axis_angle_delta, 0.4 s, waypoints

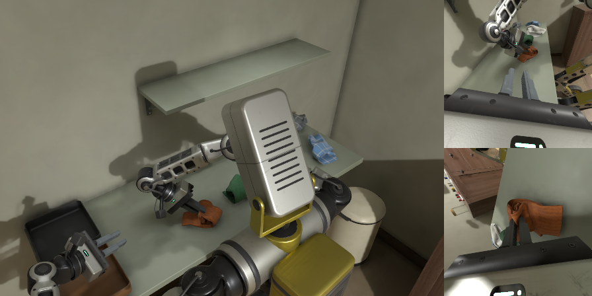R 365 -7 46, -48 -58 -66, 42 51 -75, 7. L 353 275 141, 20 -94 -28, -91 -8 -40, 17. Base. Camera -303 468 917, 61 -52 -60, -65 -76 0

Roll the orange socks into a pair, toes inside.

right position: 0.1 0.1 -0.2; rotation: 0.67 -0.55 -0.49 1.0; gripper: 2.4
left position: 0.0 0.0 0.0
